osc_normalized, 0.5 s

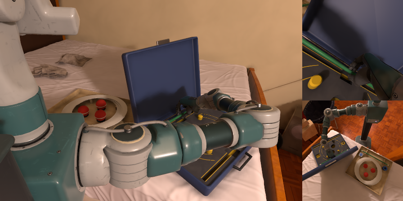R 570 -422 67, 21 16 -96, 77 58 26, 7, tips 15 36 124, 24 58 125, 6 58 125, -10 42 56, -22 41 51. Base. Camera -210 -178 648, 84 -9 -53, -9 -100 4

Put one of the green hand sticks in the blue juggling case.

[-0.009, 0.019, -0.113, -0.026, -0.008, 0.014, 1.00, 0.000, 0.000, 0.000, 0.000, 0.000, 0.000, 0.000, 0.000, 0.000, 0.000, 0.000, 0.000, 0.000, 0.000, 0.000, 0.000, 0.000, 0.000]
